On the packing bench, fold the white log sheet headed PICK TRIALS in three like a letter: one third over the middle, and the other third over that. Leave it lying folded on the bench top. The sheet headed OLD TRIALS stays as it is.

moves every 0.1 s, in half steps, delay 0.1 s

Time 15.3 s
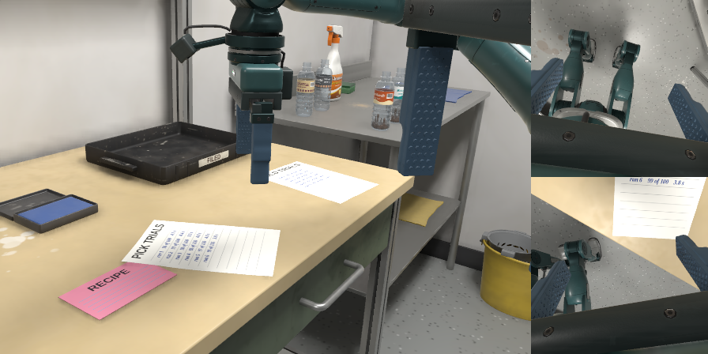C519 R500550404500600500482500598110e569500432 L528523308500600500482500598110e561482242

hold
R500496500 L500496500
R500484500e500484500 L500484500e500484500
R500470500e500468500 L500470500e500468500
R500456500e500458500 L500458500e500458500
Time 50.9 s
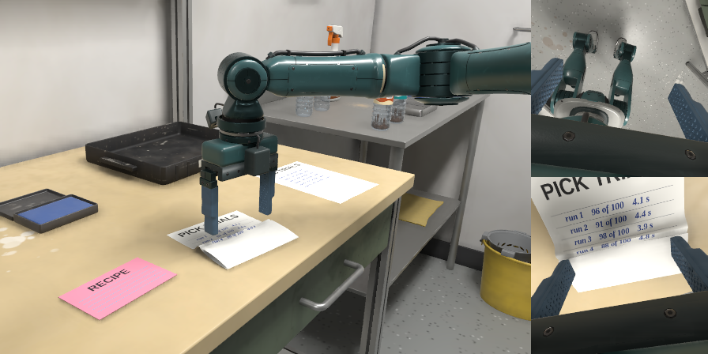C519 R495581426500600500571500571100e569524440 L528494308500600500482500598110e560453242

R499528503
R501522502
R500518500500496500500e500498500
R502512499500482500500
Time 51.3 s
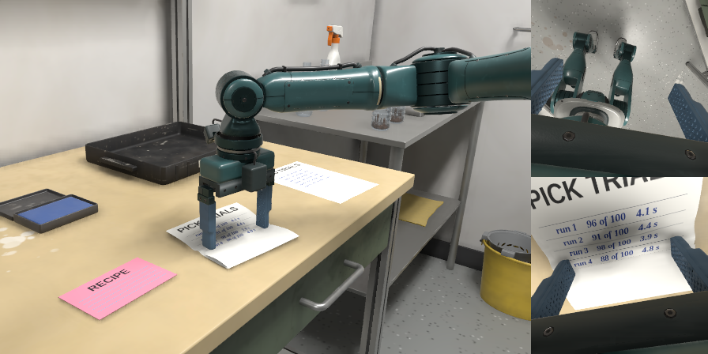C519 R494586426500600500570500571100e568526440 L528494308500600500482500598110e560453242

R504508500500464500500
R507508501499448498500
R507508501499440498500
R507508501500434500500
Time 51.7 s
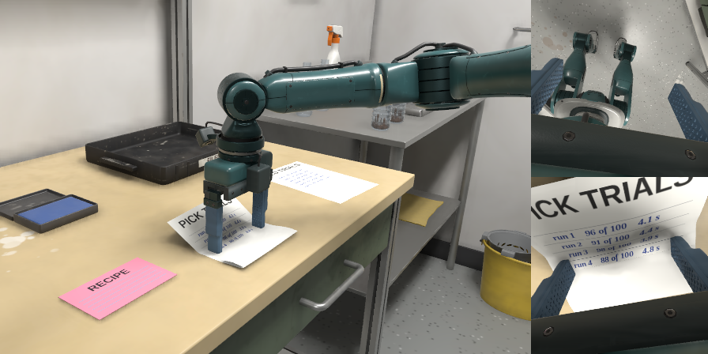C519 R495587426500600500552500586100e569524440 L528494308500600500482500598110e560453242

R507508501500428500500
R507508501499422498500
R506508499499418498500
R506508499500416500500
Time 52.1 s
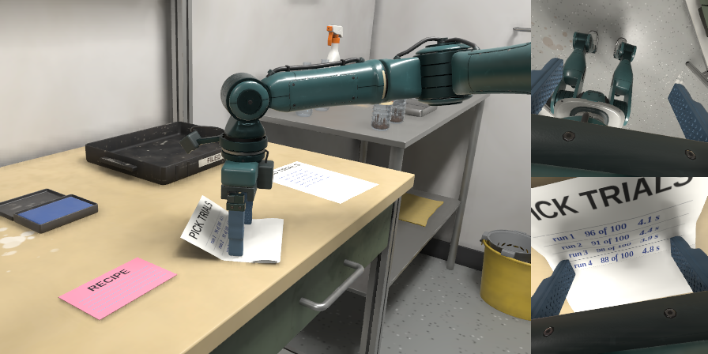C519 R496587427500600500494500600100e570522441 L528494308500600500482500598110e560453242

R504508500500412500500
R504508500500408500500
R504508500500408500500
R504508500501408497500
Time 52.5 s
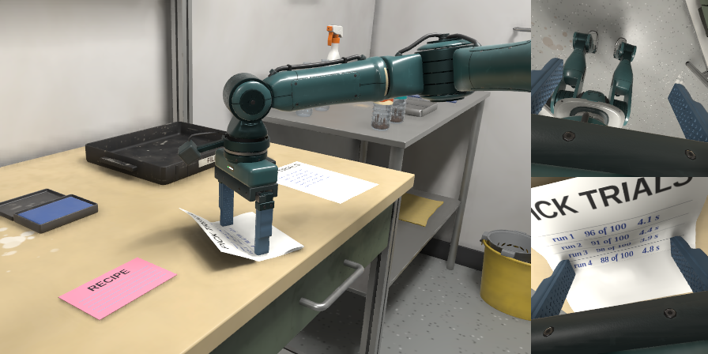C519 R497587426499600500441500580100e570521441 L528494308500600500482500598110e560453242

R504508500502408499500
R503508496500410500500
R503508496499410498500
R503508496499412498500
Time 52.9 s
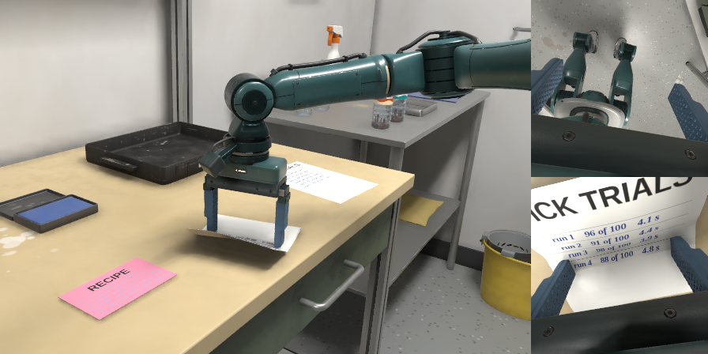C519 R498587426500600500402500518100e570520442 L528494308500600500482500598110e560453242

R503508496499416498500
R504508494499420498500
R503508492499424498500
R504508494499430498500
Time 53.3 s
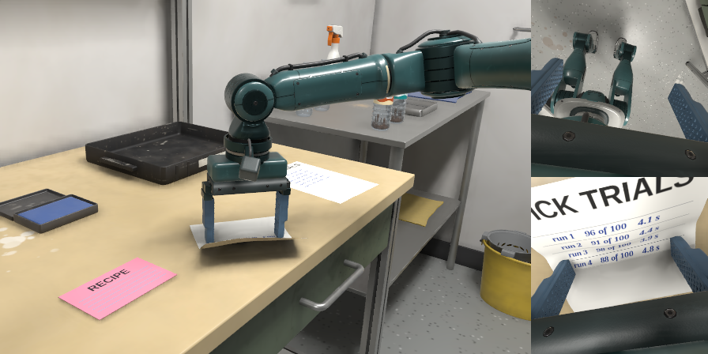C519 R498587425499600500407500464100e570520442 L528494308500600500482500598110e560453242

R504508494499436498500
R504508494499444498500
R504506495499454498500
R503494496499472498500
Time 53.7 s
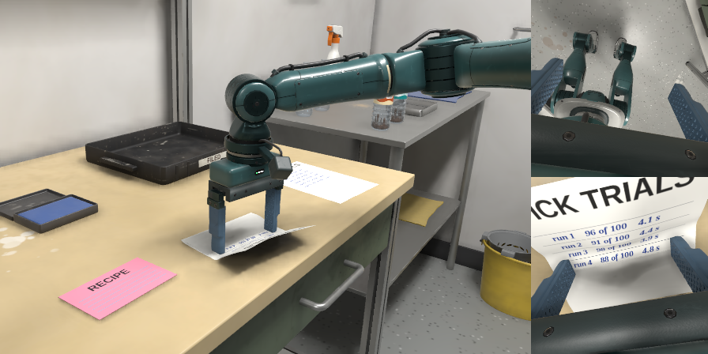C519 R498587424499600500436500423100e571520442 L528494308500600500482500598110e560453242

R502478499499490498504
R500454500
R503442496500506500500
R507448492502530499500
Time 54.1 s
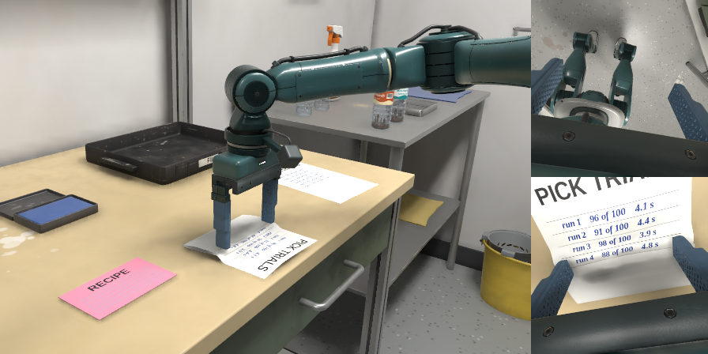C519 R498580424500600500442500418104e571516442 L528494308500600500482500598110e560453242

R515464490501560497500
R518480486501582497500
R518492486501592497500
R520498486500596496500
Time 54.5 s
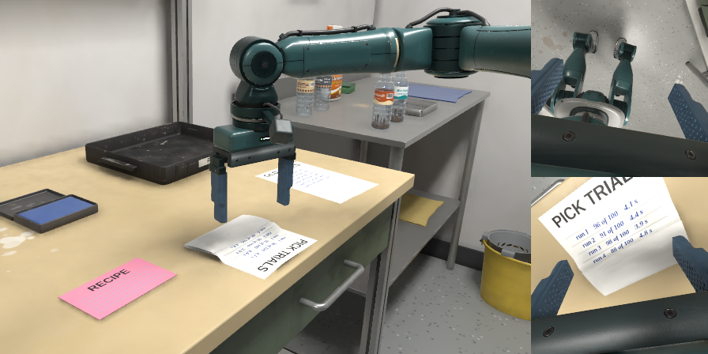C519 R501574422501600500415501447104e572512443 L528494308500600500482500598110e560453242

R520500487500598496500
R521502485501598497500
R520502486501594497500
R516502487501576497500
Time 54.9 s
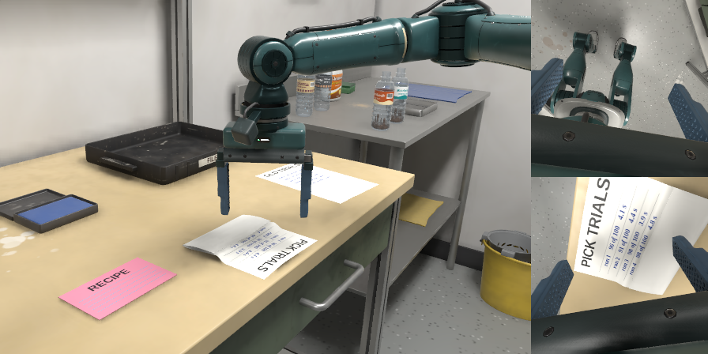C519 R506574418504600498403504526104e575506444 L528494308500600500482500598110e560453242

R512502492499556498500
R506502495499530498500
hold
R500500500
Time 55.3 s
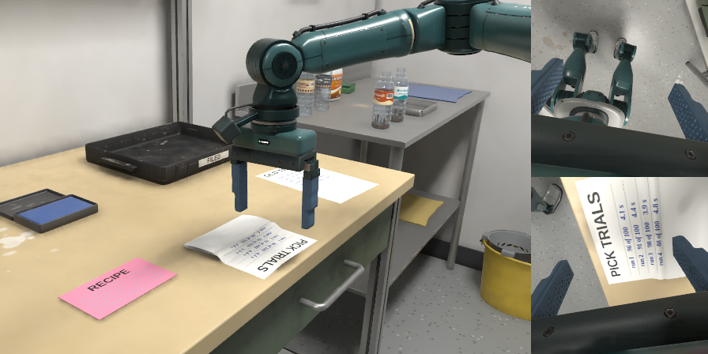C519 R508574417504600497418505557104e575504444 L528494308500600500482500598110e560453242

hold
R503504501
R510524502
R519546502498500496500
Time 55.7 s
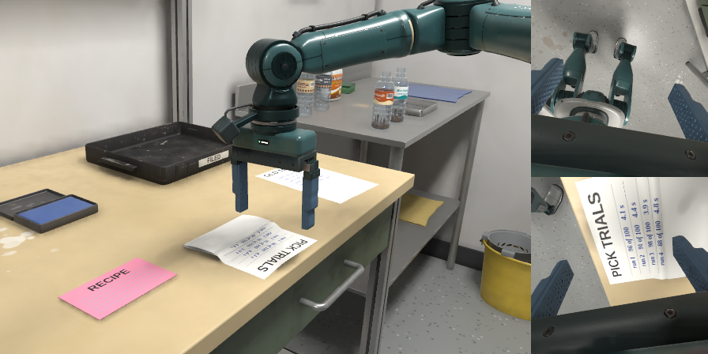C519 R509575417504600497418505557104e575503444 L528494308500600500482500598110e560453242

R516546501
R506538499498500496500
R502532499
R502528499501500502494
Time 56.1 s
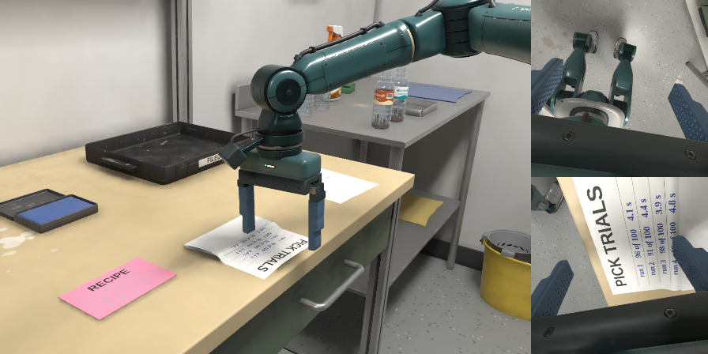C519 R511584417507600495418509557104e575507444 L528494308500600500482500598110e560453242

R512522492510500515500
R524522481521500528493
R535526476526498534500
R537526472528498537494
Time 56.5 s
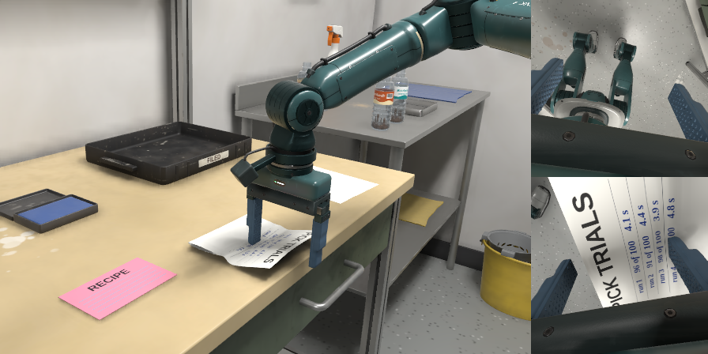C519 R514588415495600504418494557095e576500444 L528494308500600500482500598110e560453242

R536526473528500537500
R531528477526500538500
R526526480527498540493
R516524487529498539500
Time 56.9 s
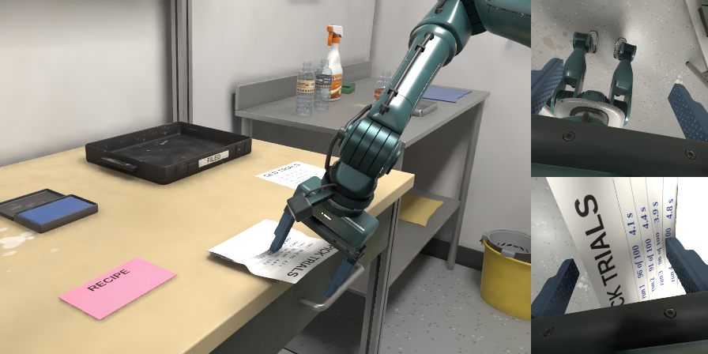C519 R521592410462588527427453550087e576500444 L528494308500600500482500598110e560453242

R506522495527500540490
R498516501525500536500
R497514504521500528483
R495506507512500514500
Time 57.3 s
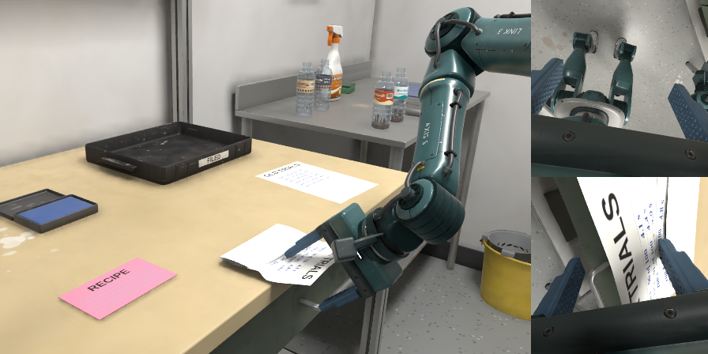C519 R521594408439568542445426539077e576514444 L528494308500600500482500598110e560453242

R498502505502500499479
R498500505
R498502505495500489485
R499502503483500475500
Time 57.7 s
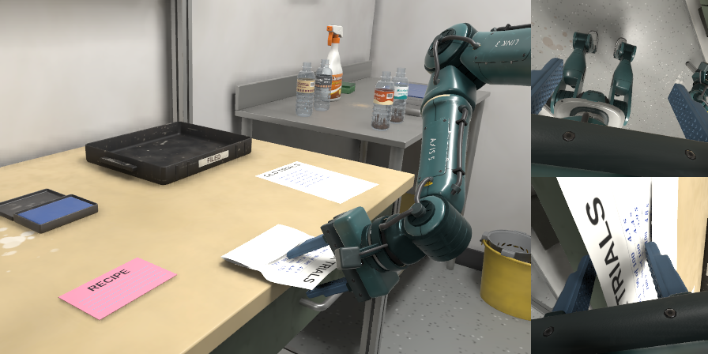C519 R519592410434559546451420534051e576517443 L528494308500600500482500598110e560453242

R503504501472502458500
R503502501466502450500
R504500500462502448494
R503500501462502448500
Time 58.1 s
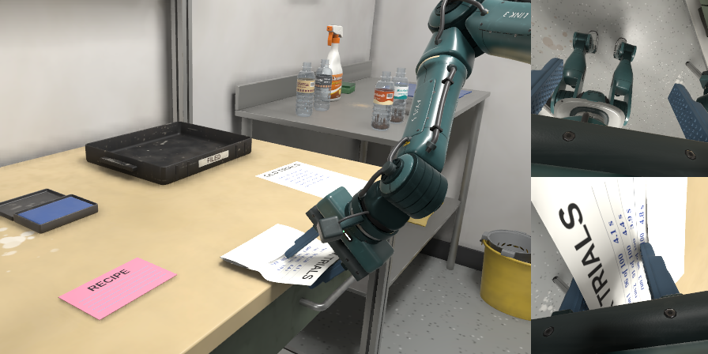C519 R519590410454583533432444547039e576497443 L528494308500600500482500598110e560453242

R504500498462500448500e510470497
R502500499461500446500
R501498497460502444500
R499498498461502446495
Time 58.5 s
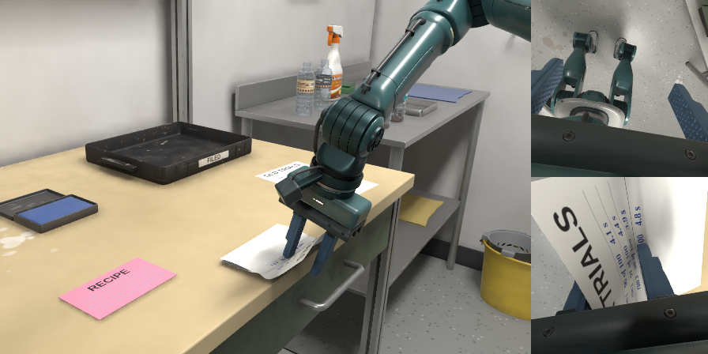C519 R520588410489599509419486557036e577495443 L528494308500600500482500598110e560453242

R497500499465500453500
R496502502468500460491
R495506503474500466500
R497510504478500471490
